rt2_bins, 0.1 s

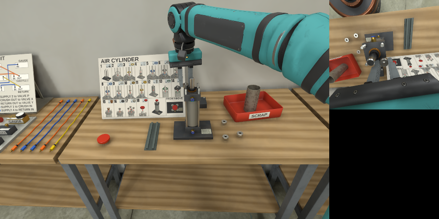R 609 154 221, 0 0 -100, 12 99 0, 22. Base. Camera -18 317 539, 83 -10 -56, -17 -98 -9

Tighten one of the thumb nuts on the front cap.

0 128 128 128 128 128 128 169 128 128 128
